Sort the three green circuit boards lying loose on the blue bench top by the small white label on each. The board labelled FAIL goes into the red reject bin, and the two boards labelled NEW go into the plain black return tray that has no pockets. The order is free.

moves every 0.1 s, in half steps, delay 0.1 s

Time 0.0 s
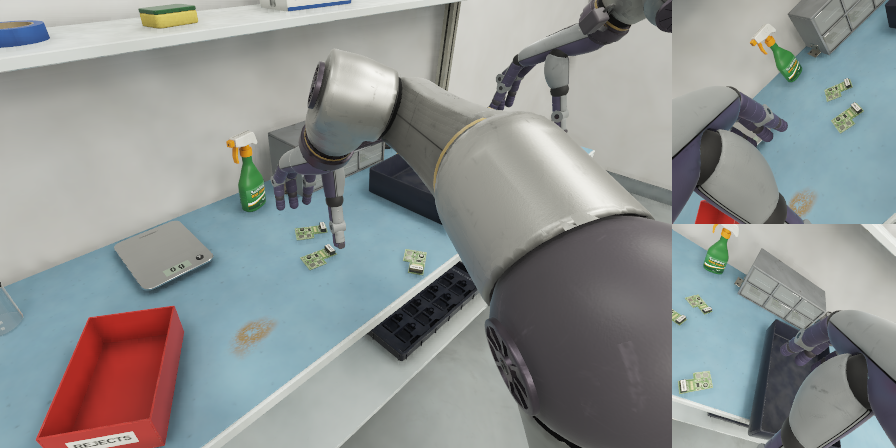C536 R579558412499600500449500586105t516488636i528615637m506616638r482616634 L491583376499600500551501414106t517512636i528385637m505384638r482384634

hold
R492506504t500506501i499494501m500494500r501494500
R477516512499502502500t500511501i499489501m500488500r501488500
R457530522499504502500t500511501i499487500m500488500r501488500
R439544534501506503500t500512500i499490500m500488500r501489500
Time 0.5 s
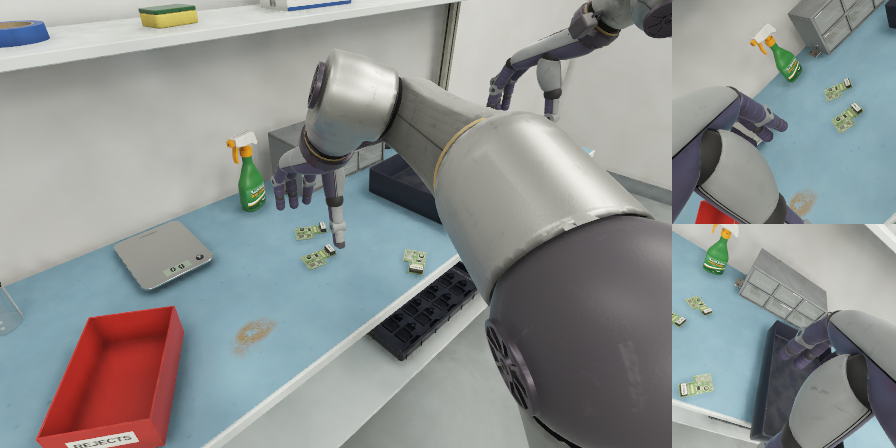C536 R576560414499600500450500586094t517496637i528606639m506608638r483607634 L491583376499600500551501414106t517512636i528385637m505384638r482384634

R425554540501508504500t500511500i499490500m500488500r501489500
R422556543500508506500t500511500i499489500m500488500r501489500
R419558544500508506500t500511500i499490500m500488500r501489500
R417558546503510505500t500511500i499490500m500489500r501489500
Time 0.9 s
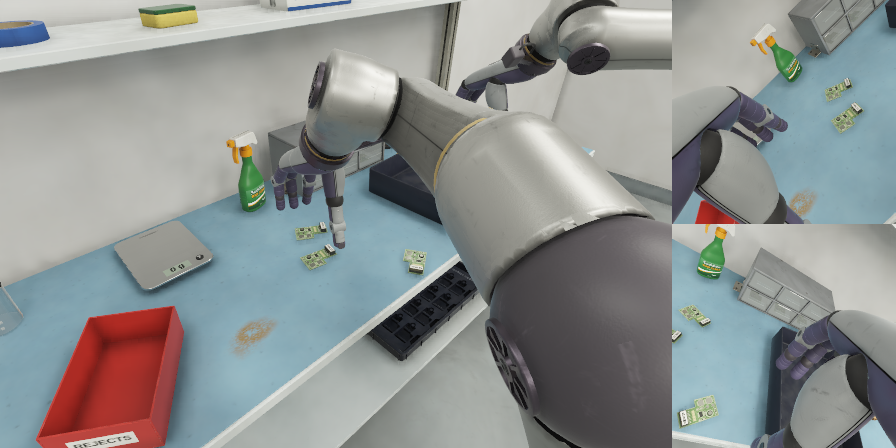C536 R560571423496600500455499589067t517509637i526593638m506593638r484594634 L491583376499600500551501414106t517512636i528385637m506384638r482384634

R417558544503510505500i500496500m500495500r500495500
R417560546500508506500t500502500i500495500m500496500r500495500
R417558546500508506500t500502500
R417558546503508505500t500506499i500494499m500496499
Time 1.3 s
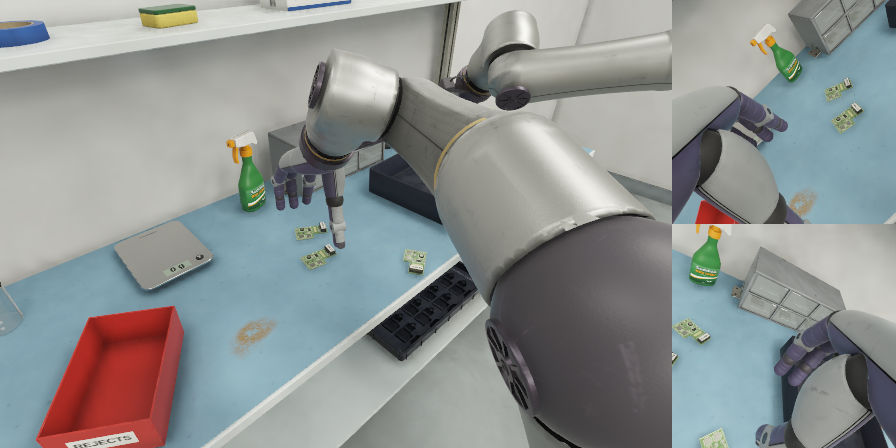C536 R542584432493600500461498592051t517517637i526586638m505585638r485586634 L491583376499600500551501414106t517512636i528385637m505384638r482384634

R417558544502508507500t500501500i500499500m500499500
R417558544502508507500t500501500
R417560544503508505500t500498500m500501500
R417562546501510504500m500501500
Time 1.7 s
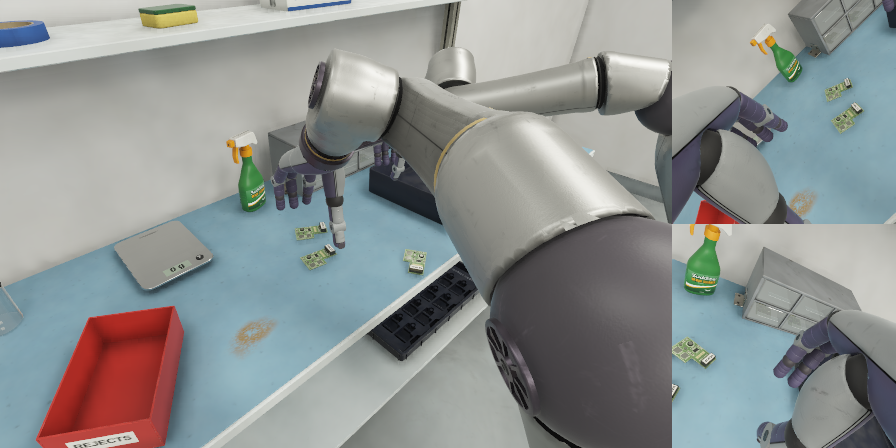C536 R524597442490599501466496594047t517520637i525583638m506583638r485584634 L491583376499600500551501414106t517512636i528385637m506384638r482384634

R419560544500510506500
R420564542502508507500
R422566541502508507500
R422570541502508507500
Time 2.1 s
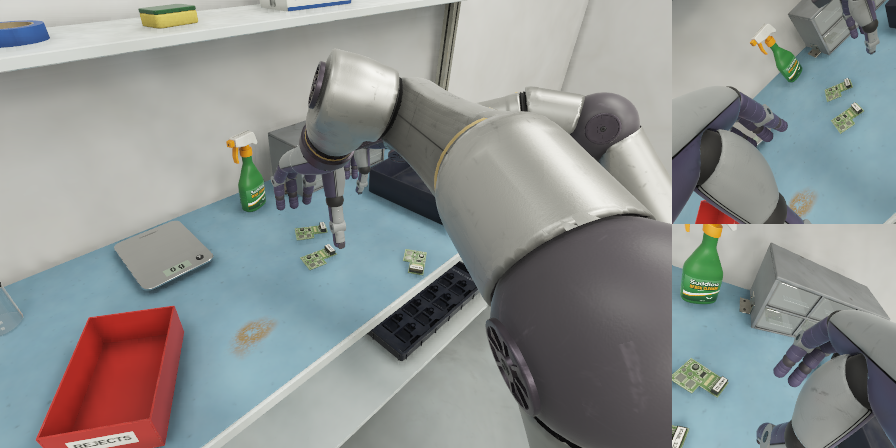C536 R506611451486599501472495596048t516519637i525584638m506584638r485584634 L491583376499600500551501414106t517512636i528385637m506384638r482384634

R431574540503508505500
R442576532503508505500
R460570521501508504500
R480554511501506504500
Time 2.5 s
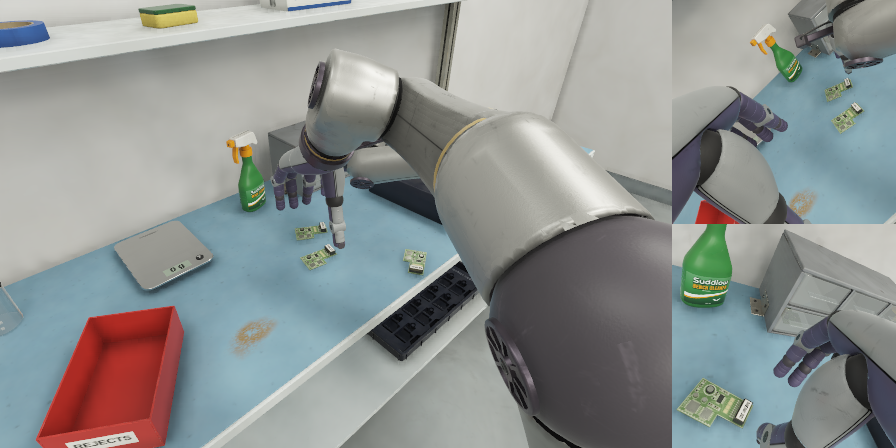C536 R492628459483599502479494598048t516519637i525584638m506584638r485584634 L491583376499600500551501414106t517512636i528385637m505384638r482384634

R492534504
hold
R500502500
hold
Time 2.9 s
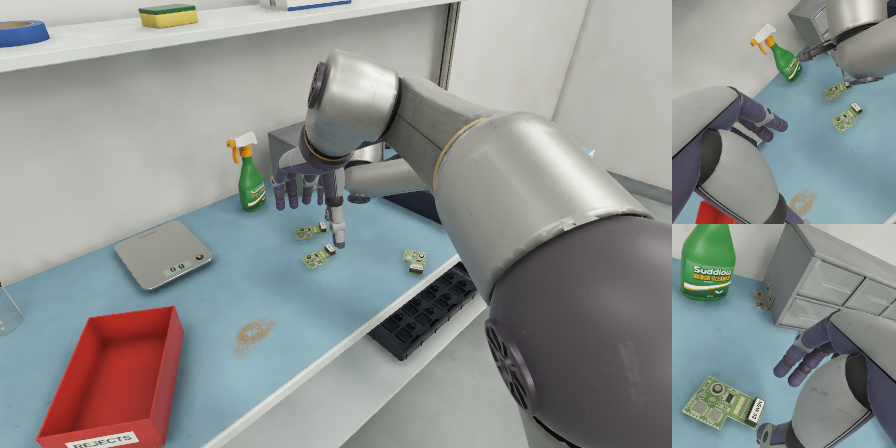C536 R491633459482598503480493598048t516519637i525584638m506584638r485584634 L491583376499600500551501414106t517512636i528385637m505384638r482384634

hold
R497510503
R492526506
R487544509
R487556509
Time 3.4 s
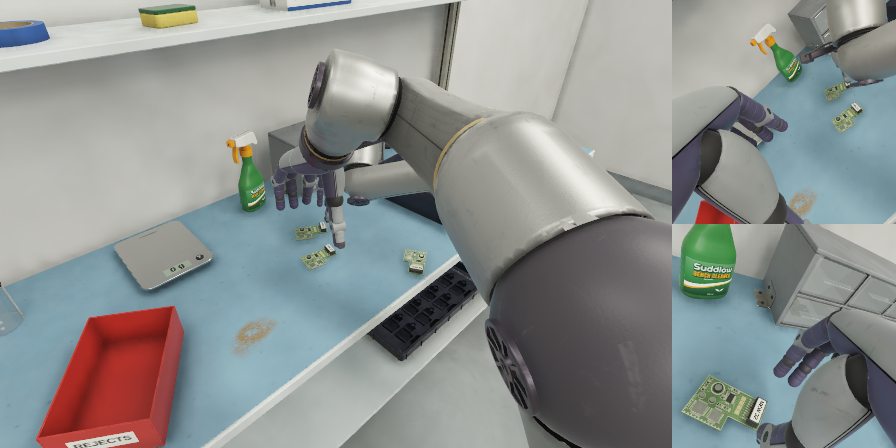C536 R490636460482598503480493598048t516519637i525584638m506584638r485584634 L491583376499600500551501414106t517512636i528385637m505384638r482384634

R492556506
R497542503i500498500r500499500
R497526501t500506500i499493500m500494500r501493500
R500512500t500512500i499487499m500488500r501488500
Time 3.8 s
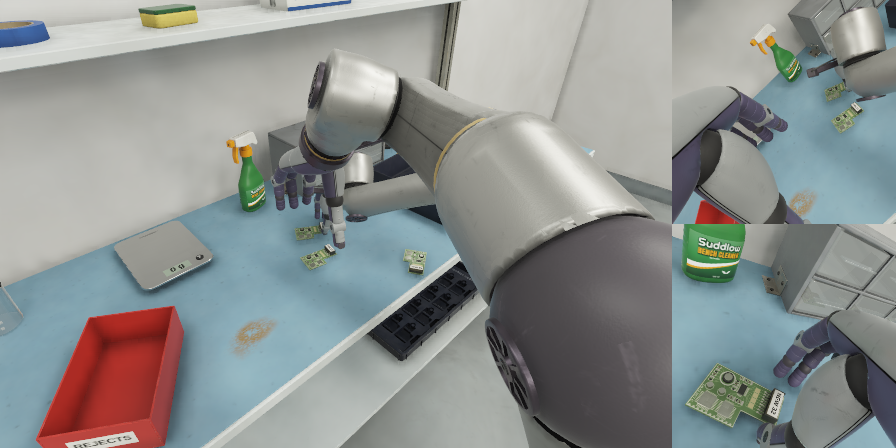C536 R488647461482598503480493598047t516519637i525583638m506584638r485584634 L491583376499600500551501414106t517512636i528385637m506384638r482384634

R501502498i499487499m500488500r501487500
R500502500t500510500i499494500m500495500r501494500
Rt500498500i500501500m500495500r500496500
Rt501506498i500496499m500499499r500497500
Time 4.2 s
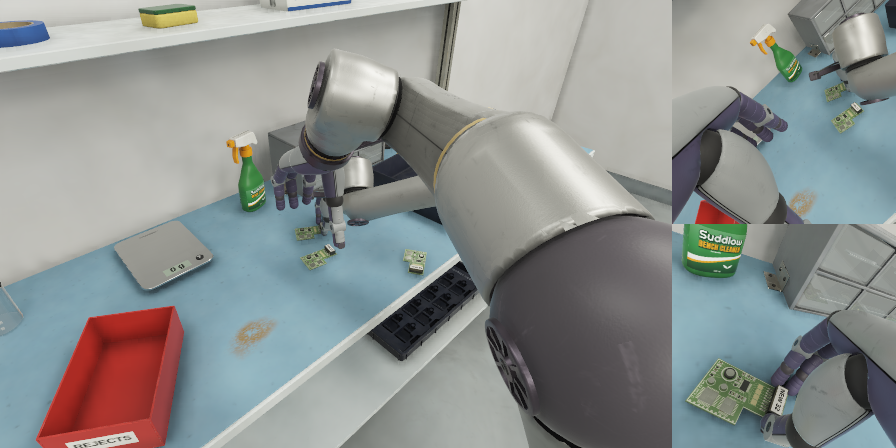C536 R488648461482598503480493598028t516528637i524572638m506573638r486571634 L491583376499600500551501414106t517512636i528385637m505384638r482384634

Rt501513496i499491497m500496498
Rt501517496i499490497
Rt501512497i499493498
Rt501512497i499492498m500496499r500499500
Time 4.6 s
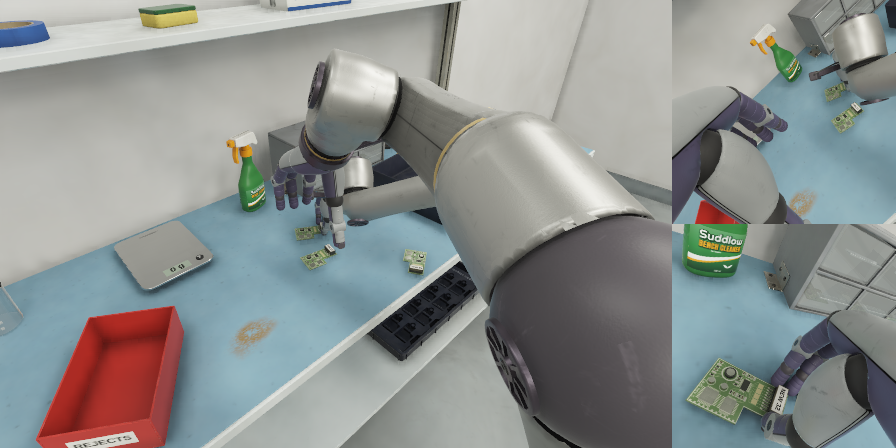C536 R488648461482598503480493598026t516529636i524572638m505572637r487568634 L491583376499600500551501414106t517512636i528385637m506384638r482384634

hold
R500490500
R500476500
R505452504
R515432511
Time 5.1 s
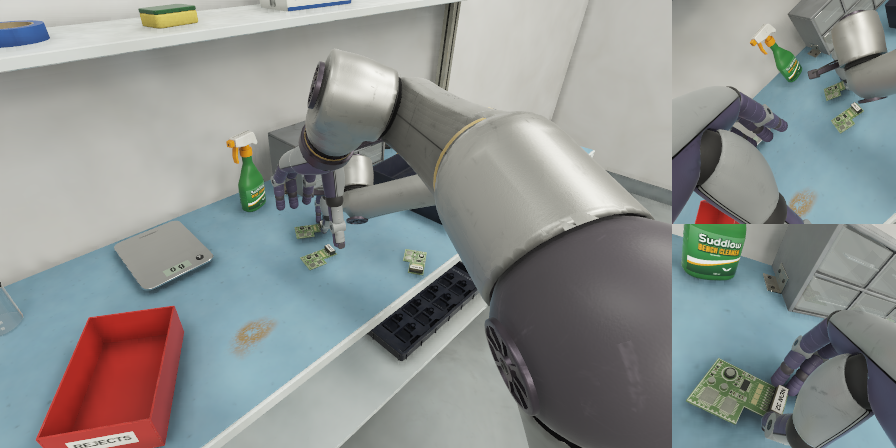C536 R488646461482598503480493598026t516530636i524572638m506572638r487567634 L491583376499600500551501414106t517512636i528385637m506384638r482384634

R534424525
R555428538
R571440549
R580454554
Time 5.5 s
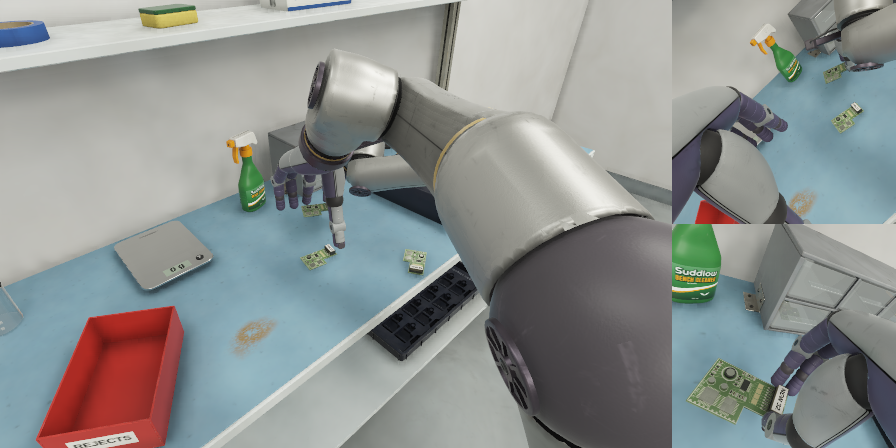C536 R495631466482598503480493598026t516530636i524572638m505572638r487567634 L491583376499600500551501414106t517512636i528385637m506384638r482384634

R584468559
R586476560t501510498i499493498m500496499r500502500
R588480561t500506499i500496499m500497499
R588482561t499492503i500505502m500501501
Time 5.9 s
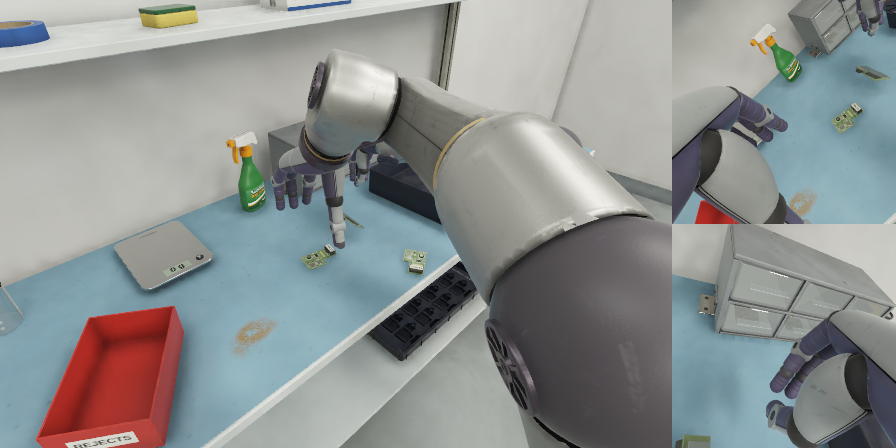C536 R513623479482598503480493598009t518541633i524564636m505568636r487568634 L491583376499600500551501414106t517512636i528385637m506384638r482384634

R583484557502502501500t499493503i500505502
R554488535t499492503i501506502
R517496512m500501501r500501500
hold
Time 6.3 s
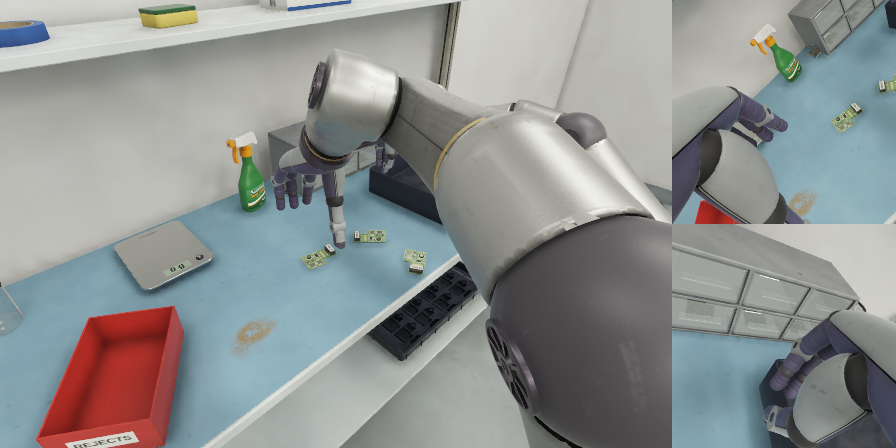C536 R530619490481598504481492598017t516535637i524568638m505569637r487569634 L491583376499600500551501414106t517512636i528385637m506384638r482384634

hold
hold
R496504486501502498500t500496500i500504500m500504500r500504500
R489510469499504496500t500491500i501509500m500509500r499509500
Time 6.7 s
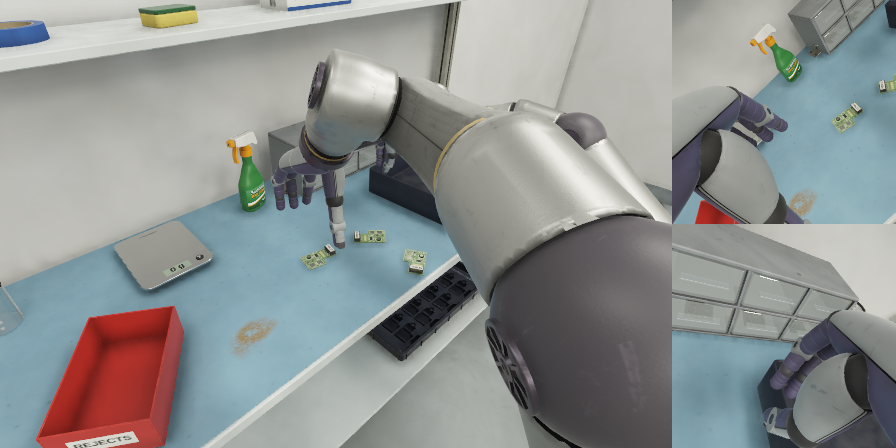C536 R529619490482598504481492598019t516534637i524569638m506569638r487570634 L491583376499600500551501414106t517512636i528385637m506384638r482384634

R478516449500508494500t500486500i501514500m500514500r499510500
R472522435500510492500r499510500
R467524423499512491500
R463528415499512489500
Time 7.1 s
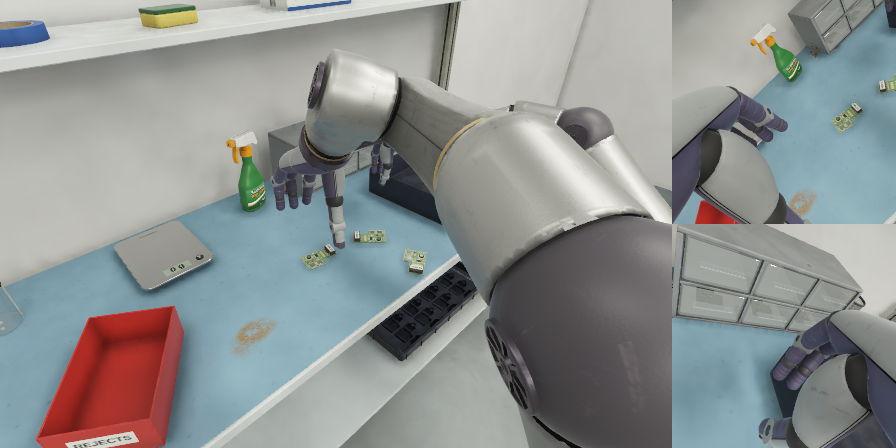C536 R526623480486599505486493599043t516522637i525582638m506582638r486581634 L491583376499600500551501414106t517512636i528385637m505384638r482384634

R464530414499512489500
R466530414499512489500
R467528419499512489500
R469524425499512491500
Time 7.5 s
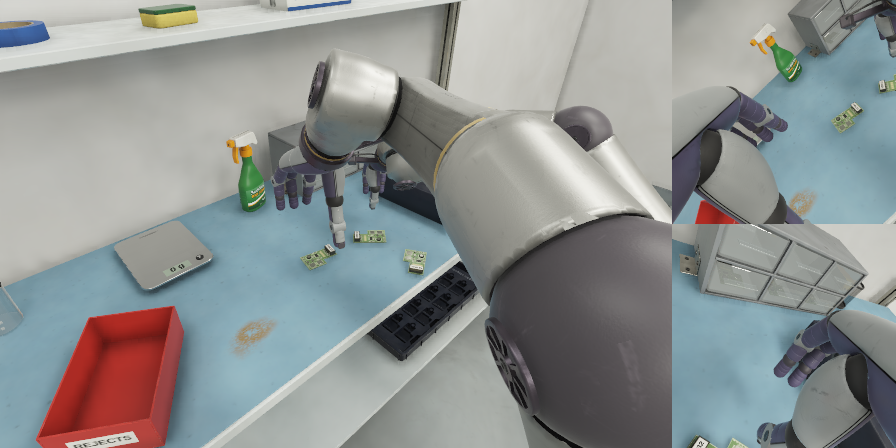C536 R518629462494600506495494600048t516519637i525584638m505584638r485584634 L491583376499600500551501414106t517512636i528385637m506384638r482384634

R477518445498508493500
R485512462498506493500
R491508481
hold
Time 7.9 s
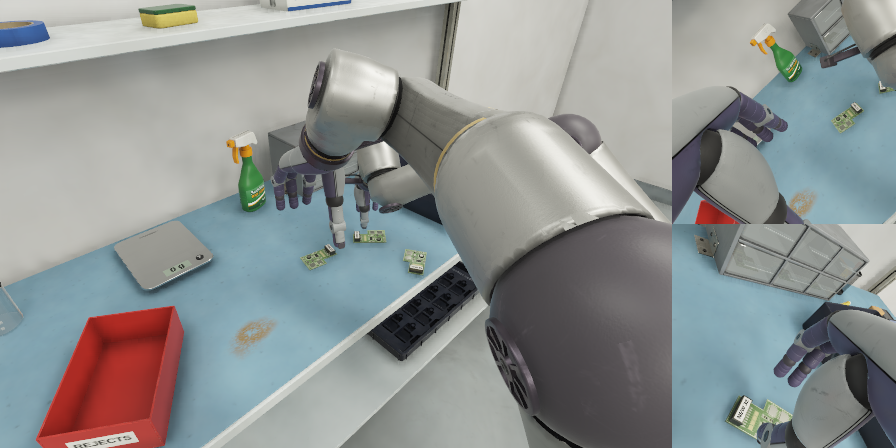C536 R513633449500600505502495600048t516519637i525584638m505584638r485584634 L491583376499600500551501414106t517512636i528385637m505384638r482384634

hold
hold
R496516505
R491534510
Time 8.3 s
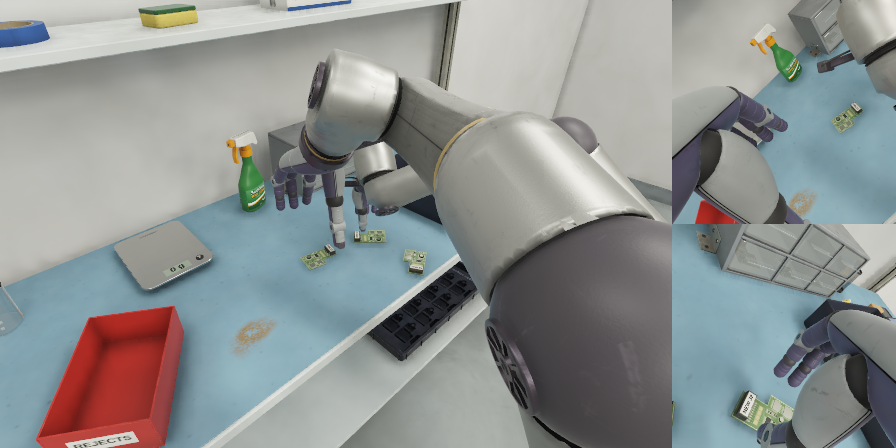C536 R513634449500600505502495600048t516519637i525584638m505584638r485584634 L491583376499600500551501414106t517512636i528385637m506384638r482384634

R488550511499500502500
R491556510
R494550506
R497536501t500504500i500498500m500497500r500496500
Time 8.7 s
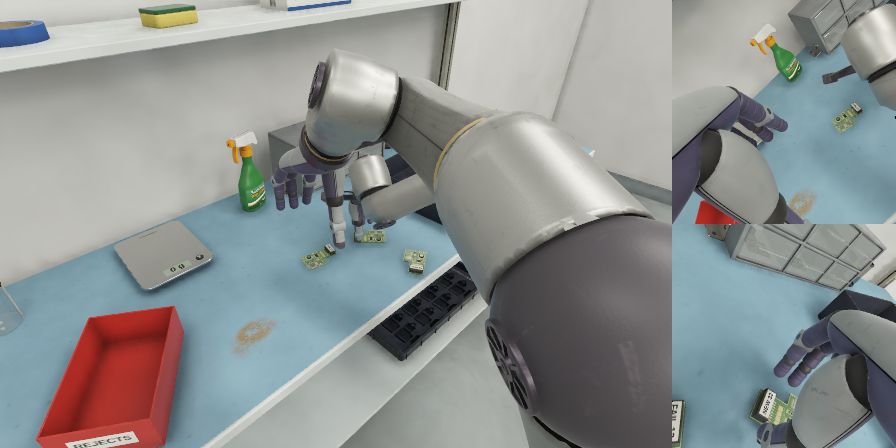C536 R511644451500600505502495600048t516519637i525584638m506584638r485584634 L491583376499600500551501414106t517512636i528385637m506384638r482384634

R500520500t500509500i499492500m500491500r501491500
R502508501t500513500i499489500m500488500r501487500
R500502500t500511500i499489500m500488500r501494499
Rt500504500i500495500m500494500r501494499
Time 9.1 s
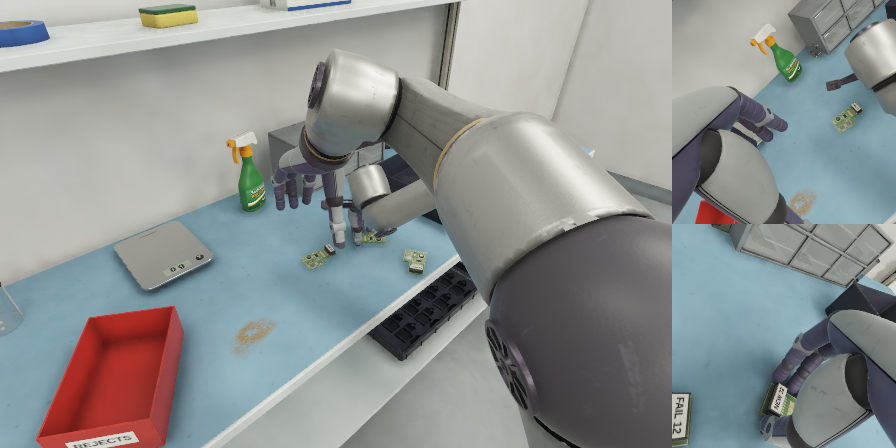C536 R511648451500600505502495600027t516529637i525574638m506572638r486573634 L491583376499600500551501414106t517512636i528385637m505384638r482384634

Rt501502499i500499499m500500499r500496500
Rt502510497i500496498m500499498
Rt502518495i499491498m500496498
Rt502519494i499489497m500495498
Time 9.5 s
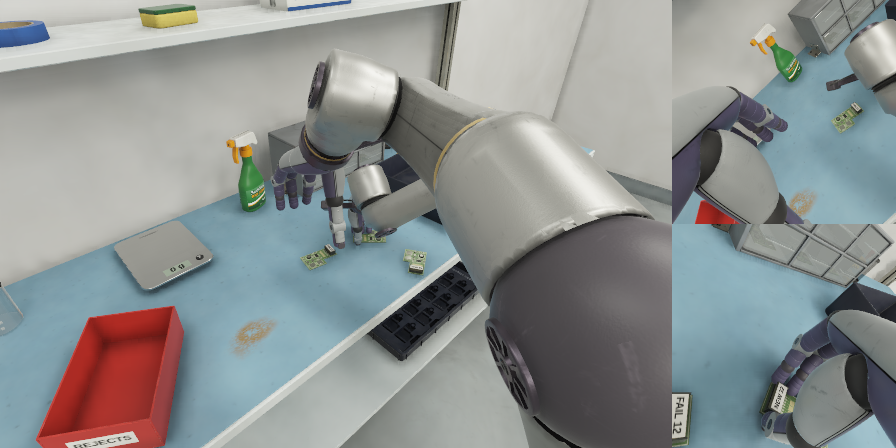C536 R511648451500600505502495600025t517531636i525574638m506572637r487569634 L491583376499600500551501414106t517512636i528385637m505384638r482384634

Rm500494498
Rt502517495i499487497r500499500
R500498500
R500484500m500495499
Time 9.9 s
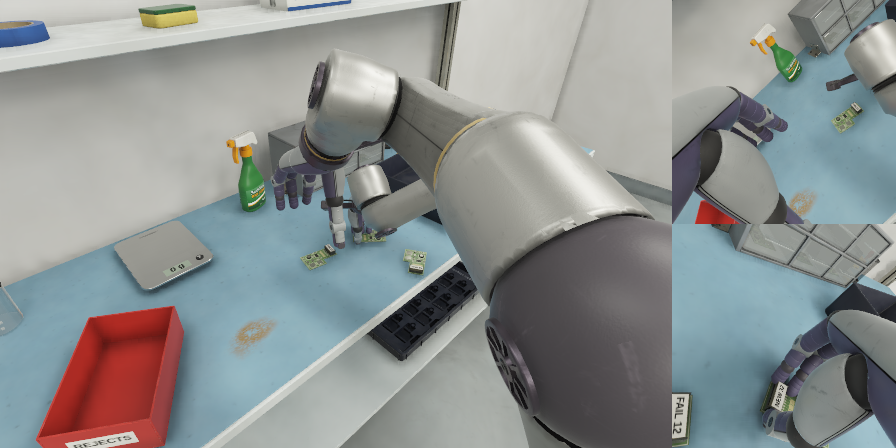C536 R511648451500600505502495600024t516532636i525574638m505571637r487568634 L491583376499600500551501414106t517512636i528385637m506384638r482384634

R501464503
R506438508
R514422515
R530412530
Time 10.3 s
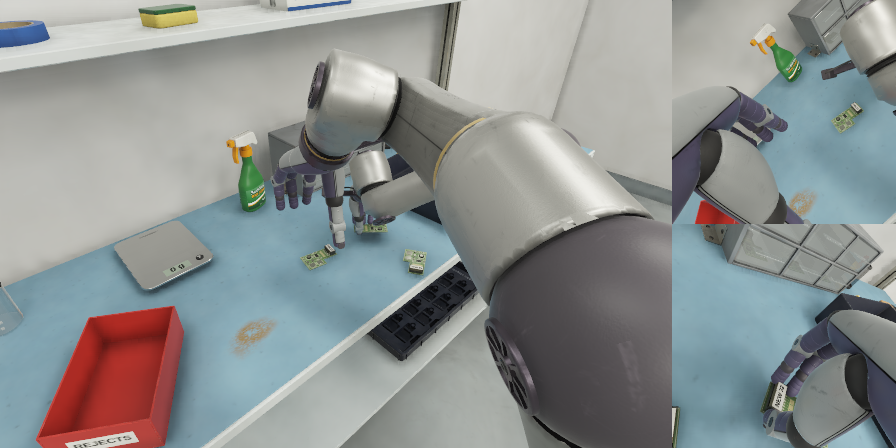C536 R512636452499600505502495600024t516532636i525574638m506571638r487568634 L491583376499600500551501414106t517512636i528385637m505384638r482384634

R547418546501498498500
R561434559
R571448570
R575466575
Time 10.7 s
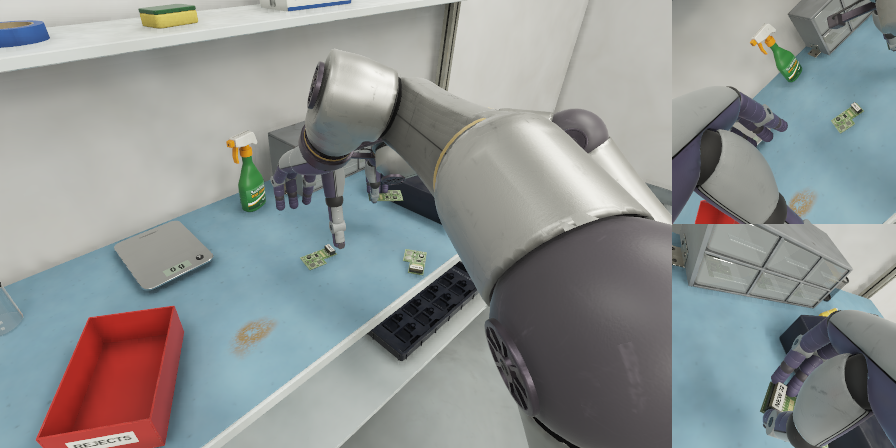C536 R525621464500600505501495600024t516532636i525574638m506571638r487568634 L491583376499600500551501414106t517512636i528385637m506384638r482384634

R577476576
R579488577
R580494579
R577506576
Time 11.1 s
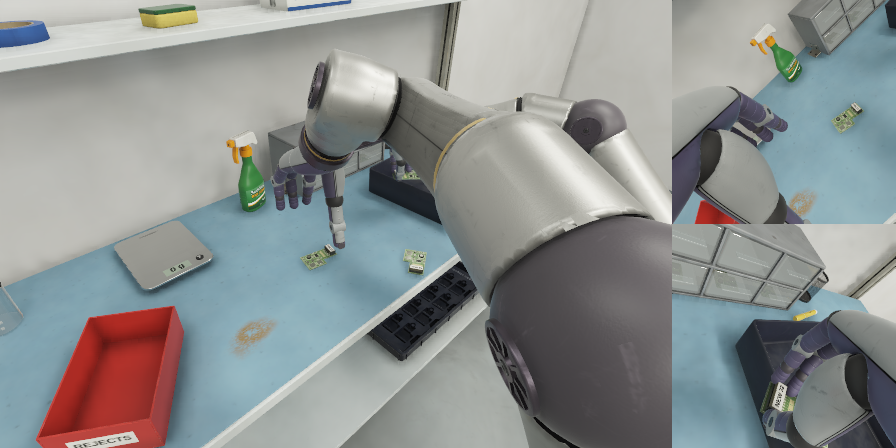C536 R540618479500600505501495600024t516532636i525574638m506571638r487568634 L491583376499600500551501414106t517512636i528385637m506384638r482384634

R579516577
R574532573
R569550567
R556572555
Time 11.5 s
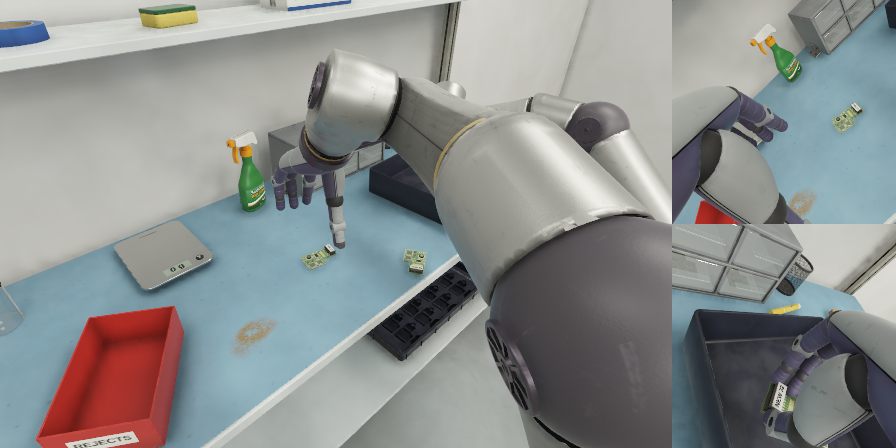C536 R558625497500600505501495600024t516532636i525574638m506571638r487568634 L491583376499600500551501414106t517512636i528385637m505384638r482384634

R542586540
R524584524
R511572512
R501552503
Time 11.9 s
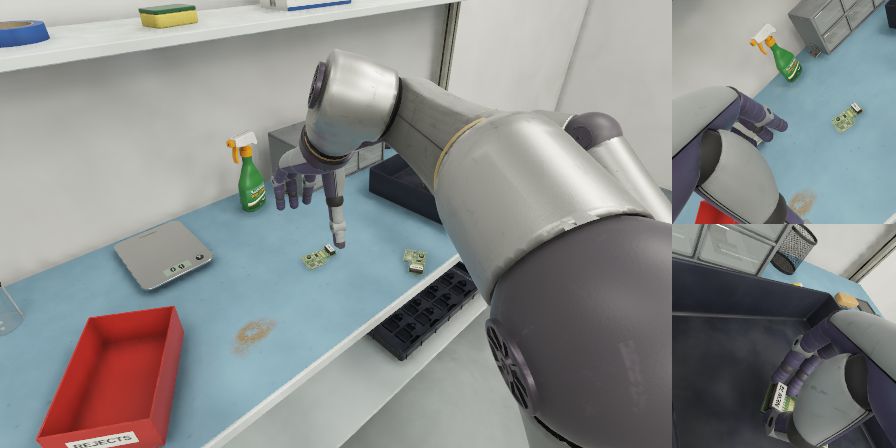C536 R564640503500600505501495600024t516532636i525574638m506571638r487568634 L491583376499600500551501414106t517512636i528385637m505384638r482384634

R500534500
R500516500
R500506500
hold
